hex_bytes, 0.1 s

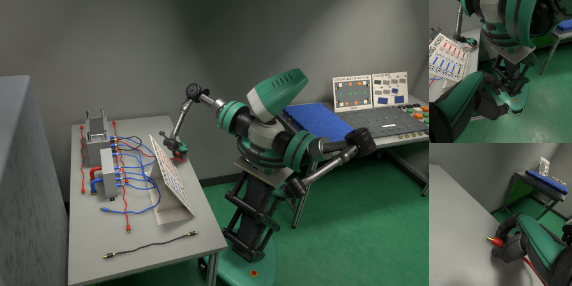R -145 1221 1659, -17 94 28, 71 -8 70, 29, tips 15 25 124, 24 69 125, 6 68 125, -10 40 66, -21 39 59. L 395 950 1001, 38 92 13, 50 -9 -86, 29, tips 15 -25 124, 24 -69 125, 7 -68 125, -10 -40 66, -21 -39 60. Base. Camera 2093, 4 56 83, 100 -8 0

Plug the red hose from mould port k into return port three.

7F87F9818800800800B2E800800800800800800800800800800800800800800800800800800800800800B22800800800800800800800800800800800800800800800800800800
